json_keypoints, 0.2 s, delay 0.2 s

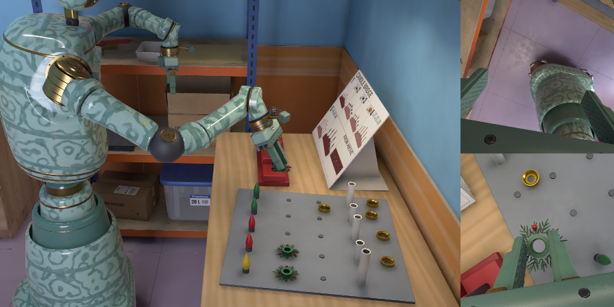R 664 -324 139, 42 -28 -86, -55 -83 0, 26. L 400 261 182, 0 0 -100, 0 -100 0, 110. Base. Camera 248 -1561 849, 18 87 -47, 98 -20 1
{"right": {"points": [613.2, -290.3, 242.2, 676.3, -304.9, 138.6, 650.9, -343.0, 138.7]}, "left": {"points": [399.7, 261.1, 302.4, 399.6, 196.2, 182.4, 399.5, 326.2, 182.5]}, "base": [0.0, 0.0, 0.000]}

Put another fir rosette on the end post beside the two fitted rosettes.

{"right": {"points": [622.7, -199.8, 264.9, 685.5, -206.7, 160.9, 668.9, -243.0, 160.9]}, "left": {"points": [399.5, 261.2, 302.5, 399.5, 196.2, 182.5, 399.5, 326.2, 182.5]}}
